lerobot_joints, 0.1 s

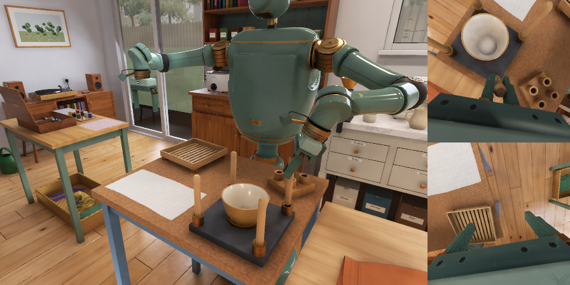R joints 69 69 -59 108 127 -124 79, 422 -383 1089, 0 0 -100, 0 -100 0, 110. L joints 58 59 -59 98 112 -86 -12, 486 276 1007, 14 -38 -91, -93 -36 0, 17. Torso joints 414. Base. Camera 1102 479 1334, -75 -55 -36, -59 81 -1
{"right_j1.pos": 68.8, "right_j2.pos": 69.0, "right_j3.pos": -58.6, "right_j4.pos": 107.5, "right_j5.pos": 127.4, "right_j6.pos": -124.4, "right_j7.pos": 79.0, "right_grip.pos": 100, "left_j1.pos": 58.2, "left_j2.pos": 58.7, "left_j3.pos": -59.5, "left_j4.pos": 98.1, "left_j5.pos": 111.6, "left_j6.pos": -85.7, "left_j7.pos": -12.0, "left_grip.pos": 16, "t1.pos": 413.5, "forward.pos": 0.0, "left.pos": 0.0, "turn_left.pos": 0.0}

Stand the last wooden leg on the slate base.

{"right_j1.pos": 68.8, "right_j2.pos": 69.0, "right_j3.pos": -58.6, "right_j4.pos": 107.5, "right_j5.pos": 127.4, "right_j6.pos": -124.4, "right_j7.pos": 79.0, "right_grip.pos": 100, "left_j1.pos": 57.7, "left_j2.pos": 58.2, "left_j3.pos": -59.6, "left_j4.pos": 97.6, "left_j5.pos": 110.9, "left_j6.pos": -85.1, "left_j7.pos": -12.5, "left_grip.pos": 0, "t1.pos": 413.5, "forward.pos": 0.1, "left.pos": 0.1, "turn_left.pos": 0.0}
